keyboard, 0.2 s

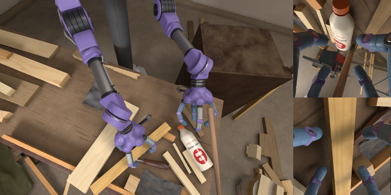R -21 697 52, 26 89 -37, -13 -35 -93, 103, tips 0 -61 179, 62 0 179, 0 61 178, -62 0 179. L 251 636 169, 7 68 -73, 19 71 68, 79, tips 0 49 179, 48 0 179, 0 -49 179, -48 0 179. Camera 1500, 3 90 43, 100 -3 0

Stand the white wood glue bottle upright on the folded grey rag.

R> d1 f7 s1 L> x1
